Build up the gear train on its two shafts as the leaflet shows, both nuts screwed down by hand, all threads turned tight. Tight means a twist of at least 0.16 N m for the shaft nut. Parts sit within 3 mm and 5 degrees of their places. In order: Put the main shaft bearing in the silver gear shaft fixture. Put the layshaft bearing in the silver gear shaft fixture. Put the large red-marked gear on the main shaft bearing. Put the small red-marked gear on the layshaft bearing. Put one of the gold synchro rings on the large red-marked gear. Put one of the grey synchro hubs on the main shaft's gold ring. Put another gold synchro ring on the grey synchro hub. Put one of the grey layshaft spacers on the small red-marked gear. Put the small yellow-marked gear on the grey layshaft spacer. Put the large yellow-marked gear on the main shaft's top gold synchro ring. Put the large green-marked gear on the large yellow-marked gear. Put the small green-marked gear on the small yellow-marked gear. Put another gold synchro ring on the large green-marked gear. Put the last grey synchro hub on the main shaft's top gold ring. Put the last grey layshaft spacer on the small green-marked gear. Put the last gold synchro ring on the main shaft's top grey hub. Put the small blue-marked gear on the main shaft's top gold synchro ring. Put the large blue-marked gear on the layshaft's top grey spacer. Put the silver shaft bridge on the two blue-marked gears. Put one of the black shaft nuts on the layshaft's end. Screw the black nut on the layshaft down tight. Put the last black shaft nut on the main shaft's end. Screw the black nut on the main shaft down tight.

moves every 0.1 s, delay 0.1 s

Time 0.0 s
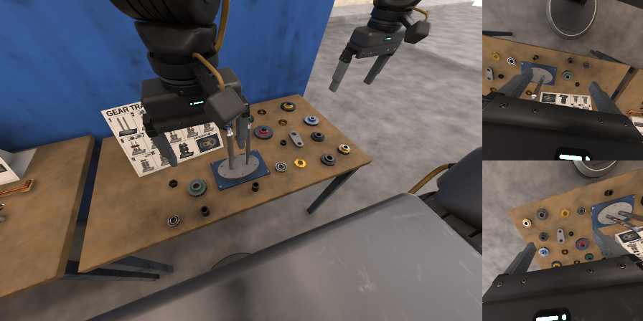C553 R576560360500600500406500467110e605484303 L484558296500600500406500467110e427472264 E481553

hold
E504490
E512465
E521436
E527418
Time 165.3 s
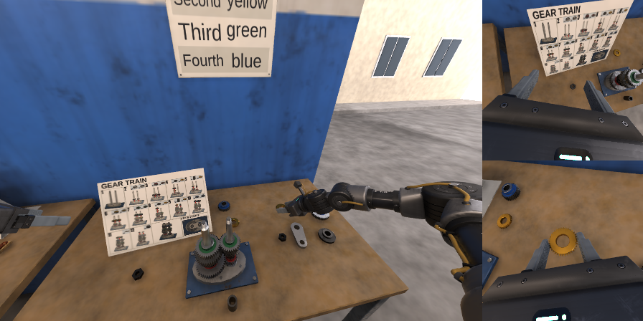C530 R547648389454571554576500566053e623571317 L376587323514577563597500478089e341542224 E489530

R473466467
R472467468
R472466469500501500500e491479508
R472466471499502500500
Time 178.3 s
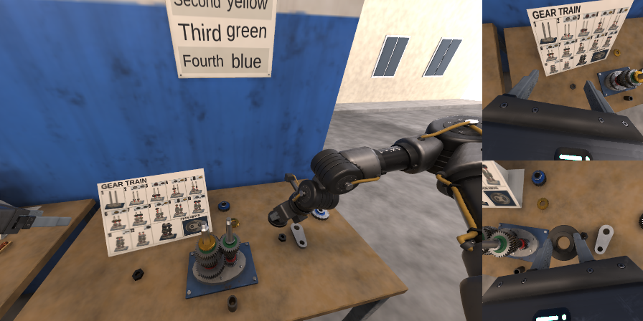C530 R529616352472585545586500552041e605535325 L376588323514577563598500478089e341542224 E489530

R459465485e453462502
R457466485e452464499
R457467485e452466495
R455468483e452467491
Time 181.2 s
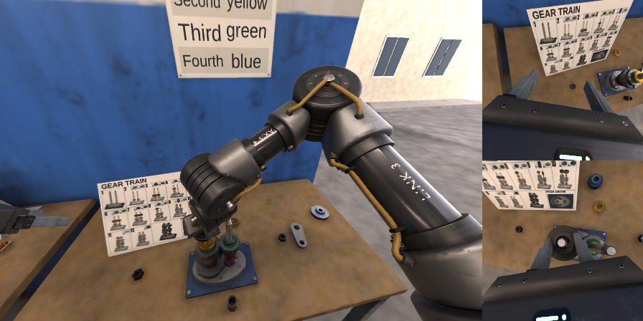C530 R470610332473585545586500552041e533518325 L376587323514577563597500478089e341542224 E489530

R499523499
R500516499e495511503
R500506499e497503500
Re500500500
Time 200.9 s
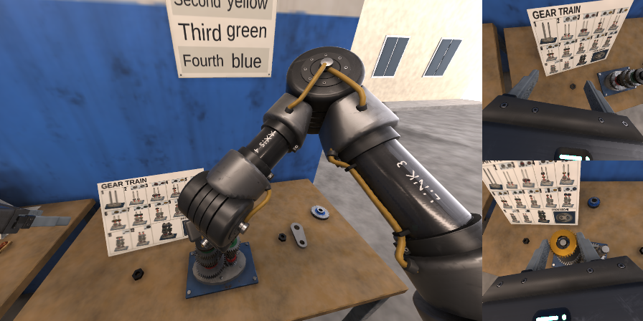C530 R470602332464571560586500552053e529512320 L376587323514577563597500478089e341542224 E489530

R501514499
R500515499
R500518500
R500521500
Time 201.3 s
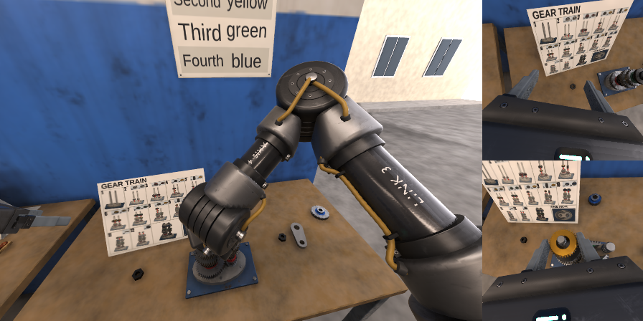C530 R470608332463571560586500552053e526516321 L376587323514577563597500478089e341542224 E489530

R500521500
R501518500
R500513499
R500507500e496504500
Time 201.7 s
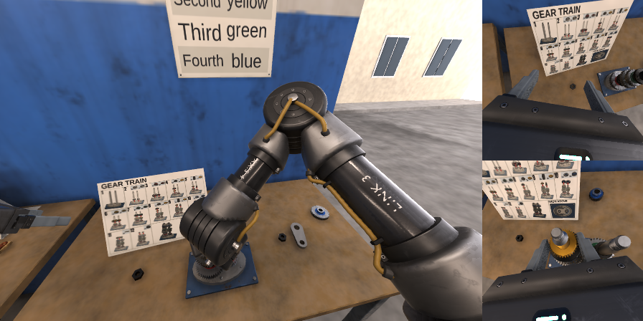C530 R470616332463571560586500552053e523523323 L376587323514577563597500478089e341542224 E489530

Re498500499
hold
hold
R500500501500500500500
hold
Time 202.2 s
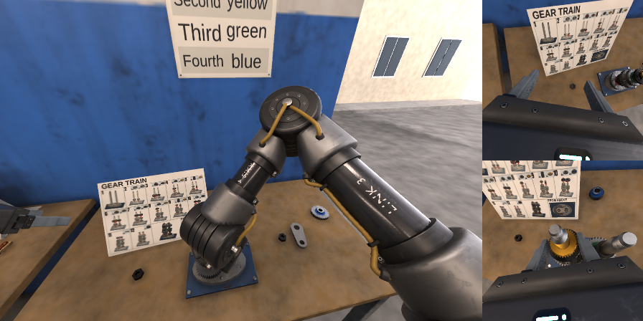C530 R470618332463571561586500552053e521524323 L376587323514577563597500478089e341542224 E489530

hold
hold
R500500500500500500514
hold
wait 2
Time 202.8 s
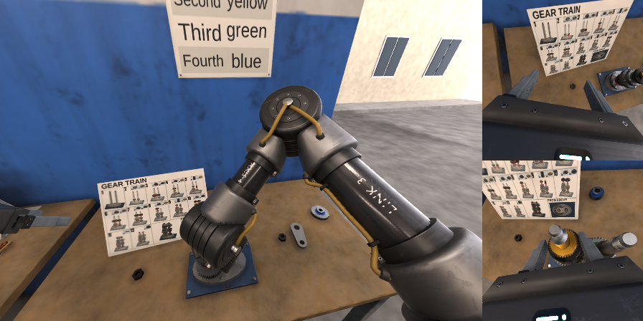C530 R470618332464571561586500552067e522524323 L376587323514577563597500478089e341542224 E489530

hold
R502491494
R504480489
R500468499500499500500
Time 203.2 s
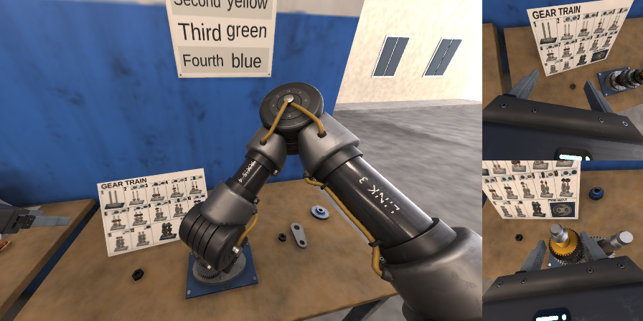C530 R470615331463571560586500552067e521523322 L376587323514577563597500478089e341542224 E489530

R494461517500499500494
R492467536500499500500
R493479549499498500500e545503518
R497496553499497500500e542518522
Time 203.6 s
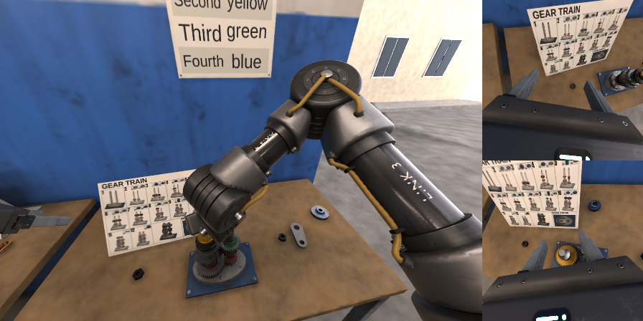C530 R468602340463571560585500553061e532515324 L376587323514576563597500478089e341542224 E489530

R501508554500497501500e538526522
R505520552501497501500
R507528550501497500500
R509534548500497500500
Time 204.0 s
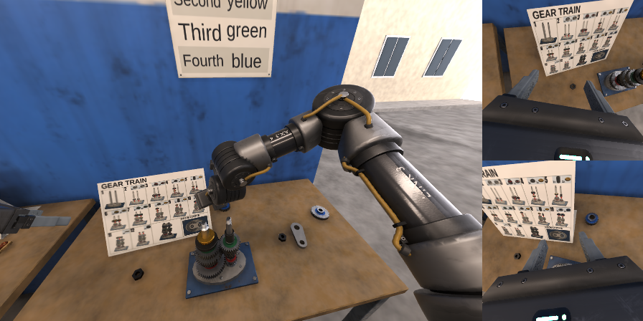C530 R468606362460571558583500556061e548524332 L376587323514576563597500478089e341542224 E489530

R509536545500497501500
R509538543500496501500e517536511
R508540542
R508540540501497500500
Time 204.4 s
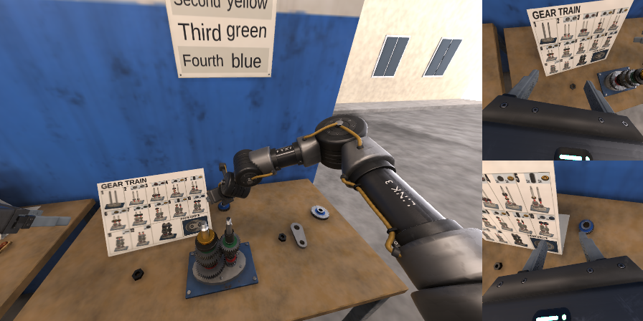C530 R472621380458571556580500560061e557540338 L376587323514577563597500478089e341542224 E489530

R507542539501497500500
R505543538500497501500
R503544537500497501500
R501543535501497500500
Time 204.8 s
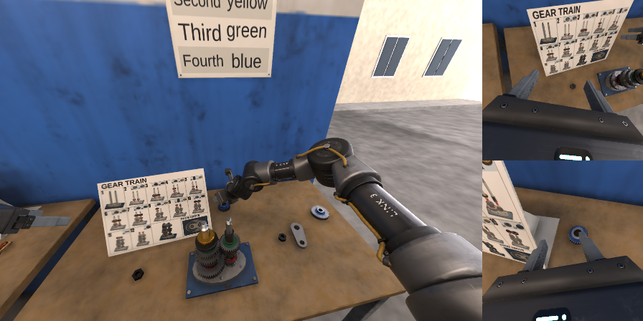C530 R474638397455571554577501563061e557555340 L376587323514577563597500478089e341542224 E489530

R500541532501498500500
R499535526
R498527518500499500500
R498515509
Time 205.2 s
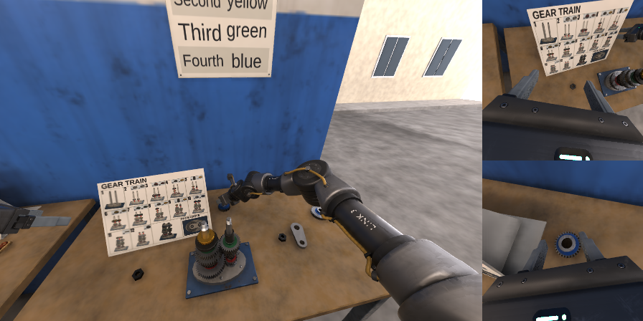C530 R474653410454571553576500565061e550571339 L376587323514577563598500478089e341542224 E489530

R499506503
hold
R500500500
hold
R500503500
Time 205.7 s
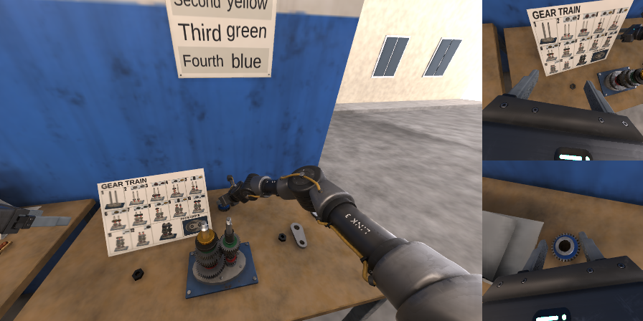C530 R474656411454571553575500566061e547575338 L376587323514577563597500478089e341542224 E489530

R500509500
R499513499
R499511498
R500508499
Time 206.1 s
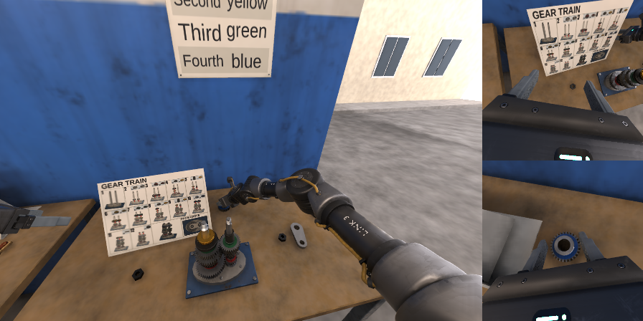C530 R474659411454571553575500566061e546578338 L376587323514577563597500478089e341542224 E489530

R500506499
R500506499
R500505500
R500503500
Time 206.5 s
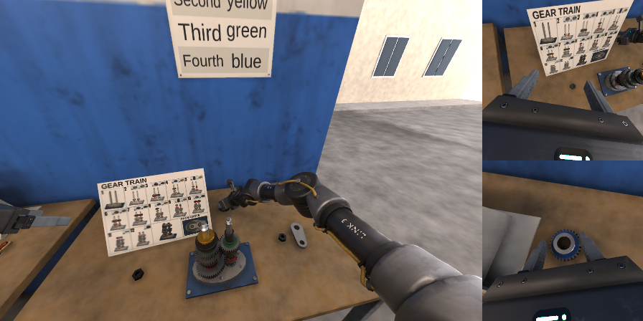C530 R474662411454571553575500566061e545580337 L376587323514577563597500478089e341542224 E489530

hold
R500500500500500500460
R500500500
hold
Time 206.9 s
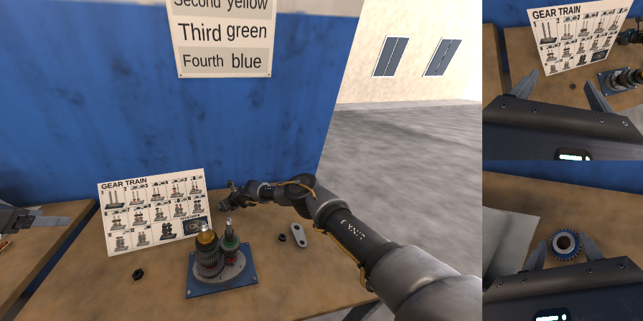C530 R474663411454571553575500566059e545581337 L376587323514577563597500478089e341542224 E489530

hold
hold
hold
R500491498
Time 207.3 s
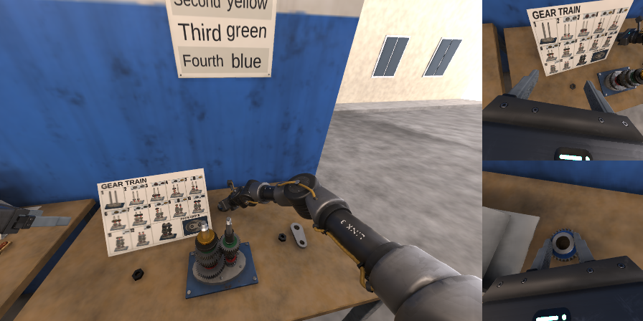C530 R474663411454571553575500566041e545581337 L376587323514577563597500478089e341542224 E489530

R500481496
R501468490
R503461480
R503458471
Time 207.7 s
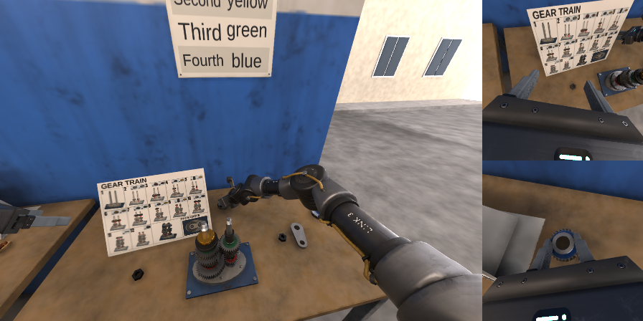C530 R474654407454571553575500566041e549574338 L376587323515577563597500478089e341542224 E489530

R502458467
R501459464
R501459464e518464499
R500460464e512465498
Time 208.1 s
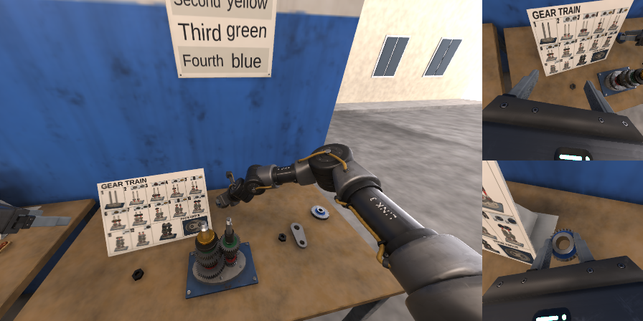C530 R475638393454571553575500566041e559559340 L376587323515577563597500478089e341542224 E489530

R499458463e510464496
R498458464e506465495
R497458465e502467494
R496458466e499465492
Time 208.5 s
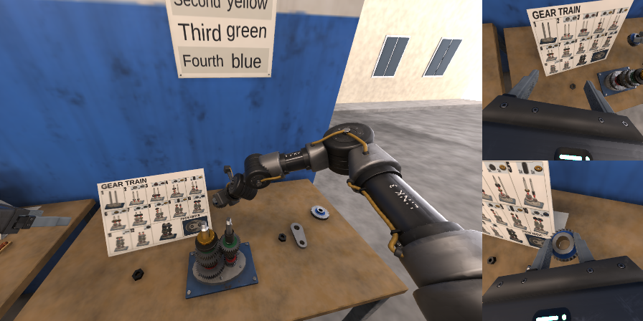C530 R475621378454571553575500566041e563545339 L376587323514577563597500478089e341542224 E489530

R495458467e495463490
R494457466e491461488
R494458465e490463487
R493460463e489463485
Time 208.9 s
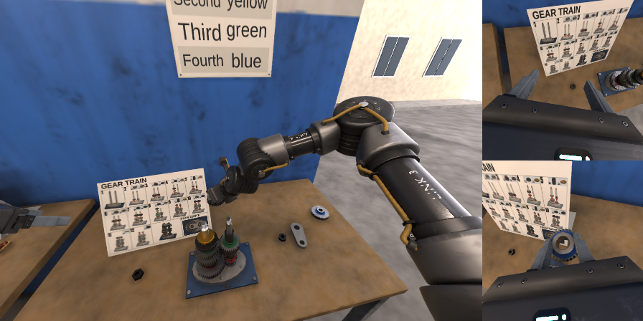C530 R473604364454571553575500566041e562530335 L376587323514577563597500478089e341542224 E489530

R493463462e486463482
R492471459e482466482
R492480457e477470482
R494492458e475477484
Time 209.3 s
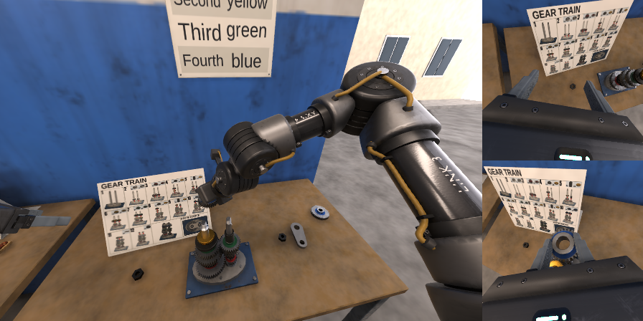C530 R470591348454571553575500566041e556515328 L376587323514577563597500478089e341542224 E489530

R497502464e475486487
R499508472e478493491
R500509481e483497495
R500505490e490499497
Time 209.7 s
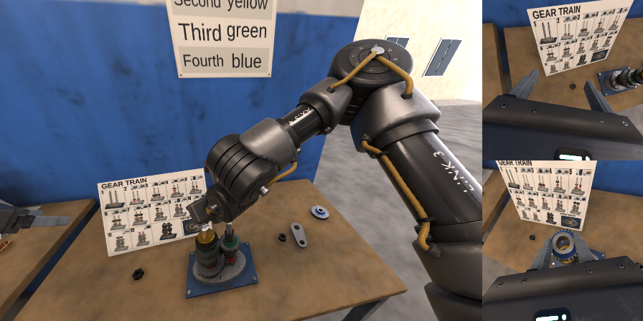C530 R469592334454571553575500566041e546508323 L376587323514577563597500478089e341542224 E489530

R501501496e497499499
Re500499499
hold
hold
R501503499
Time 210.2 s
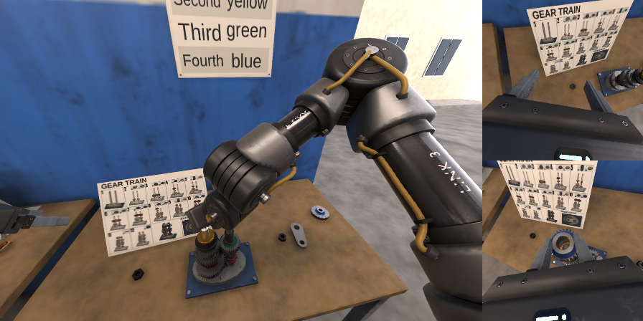C530 R469593333454571553575500566041e544508322 L376587323514577563597500478089e341542224 E489530

R501507499
R501510499
R500510499
R500511499
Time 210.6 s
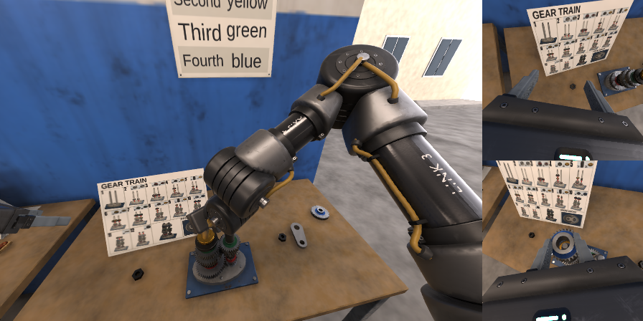C530 R469596332454571553575500566041e543510323 L376587323514577563597500478089e341542224 E489530

R500511499
R501513499
R501514499
R500518499e491513505
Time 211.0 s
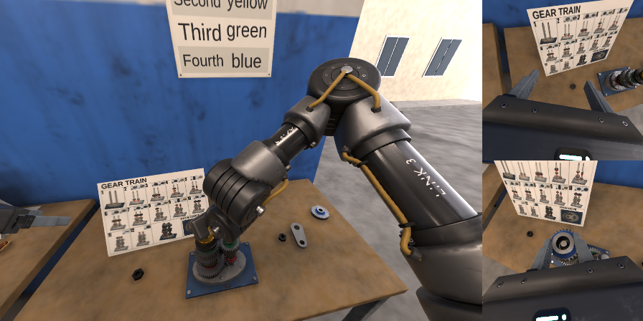C530 R469602332454571553575500566041e540514325 L376587323514577563597500478089e341542224 E489530

R499522499e490516506
R500521499e491516506
R500515499e494513505
R500507499e497507502
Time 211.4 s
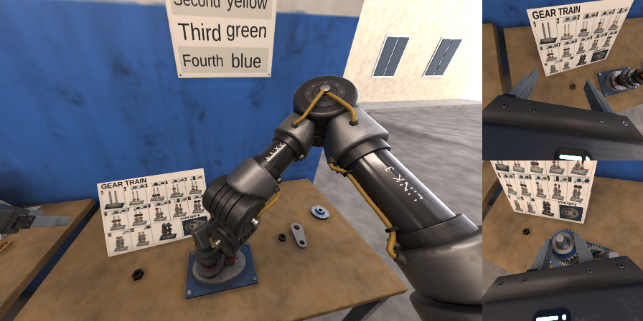C530 R469611332454571553575500566041e536521327 L376587323514577563597500478089e341542224 E489530

R500502499e499502500
Re500501500
hold
hold
R500499500500500500500
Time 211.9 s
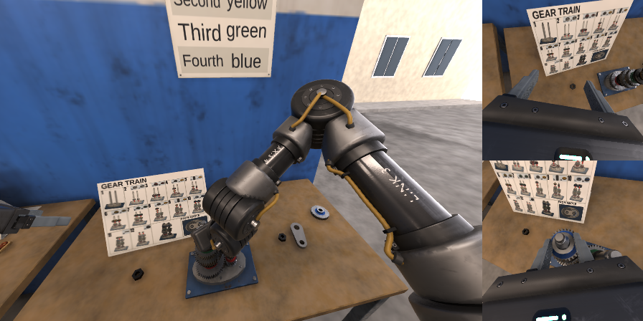C530 R469611332453571553575500566041e536522328 L376587323514577563597500478089e341542224 E489530

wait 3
R500500500500500500515
R500500500500500500512
hold
hold
R503497498
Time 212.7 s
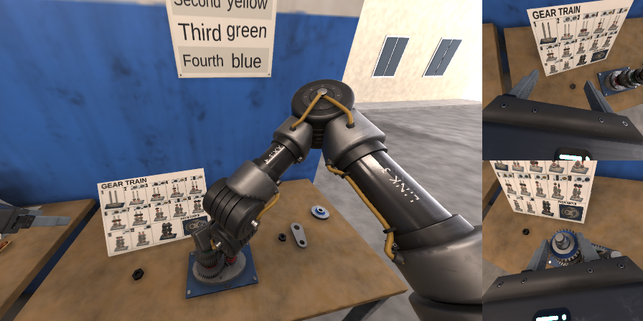C530 R469611332453571553575500566053e536522328 L376587323514577563597500478089e341542224 E489530

R510488493
R517476492
R520463498
R520457508500500500540
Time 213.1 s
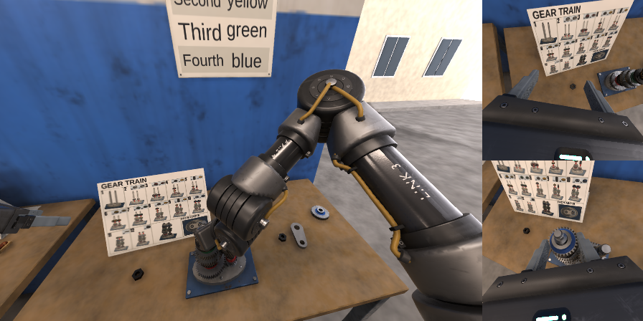C530 R473606330453571553575500566053e539517326 L376587323515577563597500478089e341542224 E489530

R518454518500500500540e555475493
R518456526499499500540e559483493
R519457531499499500540e560490493
R520461533500499500529e554498494
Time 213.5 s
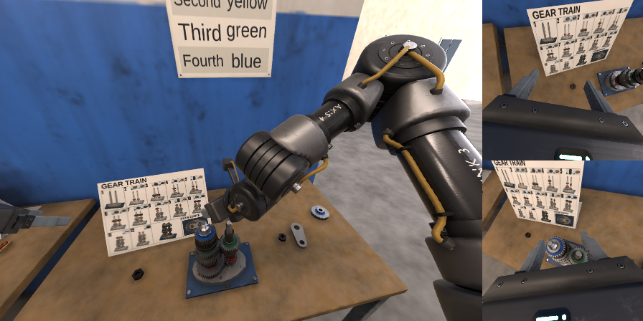C530 R481588337453571553575500566076e560506323 L376587323515576563597500478089e341542224 E489530

R522464535
R525471537500499500500
R528477540500499500500
R532484542500498500500
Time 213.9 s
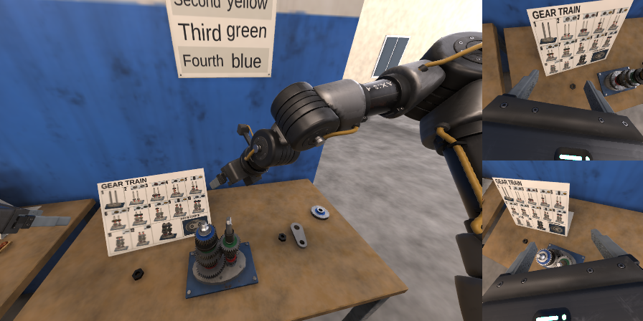C530 R490573351453571552574500567105e582507321 L376587323515576563597500478089e341542224 E489530

R536491539
R540498536500499500500e537517494
R543505533500499500500e537519493
R544512529500498500500e536523494
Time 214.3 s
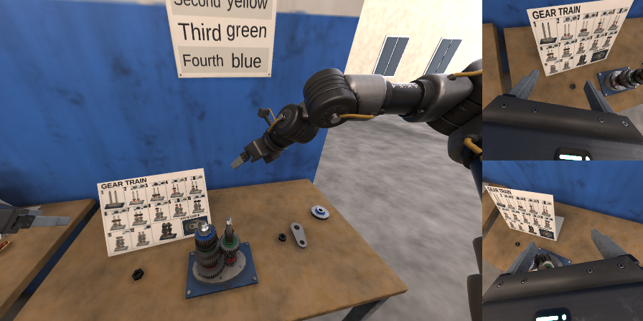C530 R505568368452571551573500569105e598514319 L376587323515577563597500478089e341542224 E489530

R544517527500498500500e533525494
R543521525500498500500
R541525521
R540528518500499500500
